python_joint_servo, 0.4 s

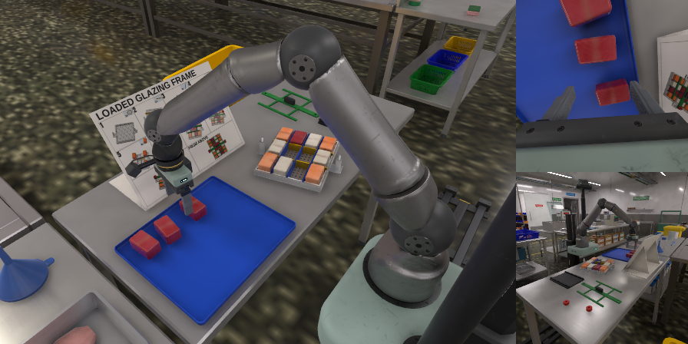R joints -14 35 6 93 -4 52 -57, 568 172 96, 0 0 -100, 98 -20 0, 83. Torso joints 521. Base. Camera -8 547 749, 48 -58 -65, -78 -63 -1
arm.servo_j([-0.245, 0.613, 0.099, 1.623, -0.077, 0.914, -0.995])
arm.gripper.move(0.083)
torso.move(0.521)
base.move(0.000, 0.000, 0.000)

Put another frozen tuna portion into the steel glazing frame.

arm.servo_j([-0.315, 0.701, 0.112, 1.559, -0.095, 0.885, -0.943])
